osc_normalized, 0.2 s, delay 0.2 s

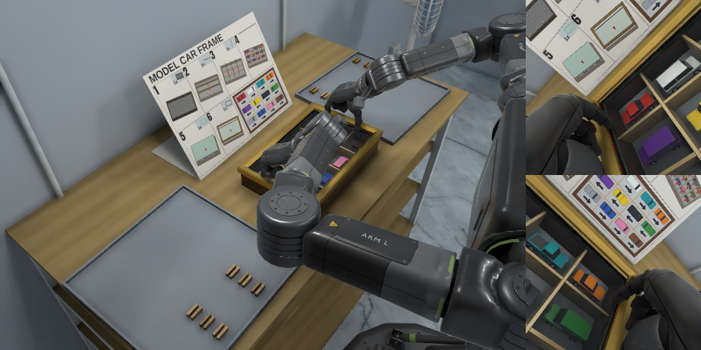R 418 -413 68, -3 -13 -99, 97 -24 0, 54, tips 18 0 124, 17 93 126, 6 44 73, -10 40 65, -21 39 59. L 492 -121 67, 3 14 -99, -97 24 0, 54, tips 18 0 125, 17 -94 126, 6 -44 72, -10 -40 65, -21 -39 58. Base. Camera 207 600 868, 29 -64 -71, -92 -40 -1

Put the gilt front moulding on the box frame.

[-0.006, 0.002, -0.004, 0.000, 0.000, 0.000, -0.10, 0.000, 0.000, 0.000, 0.000, 0.000, 0.000, 0.000, 0.000, 0.000, 0.000, 0.000, 0.000, 0.000, 0.000, 0.000, 0.000, 0.000, 0.000, -0.001, -0.004, -0.005, -0.13, 0.000, 0.000, 0.000, 0.000, 0.000, 0.000, 0.000, 0.000, 0.000, 0.000, 0.000, 0.000, 0.000, 0.000, 0.000, 0.000, 0.000, 0.000]
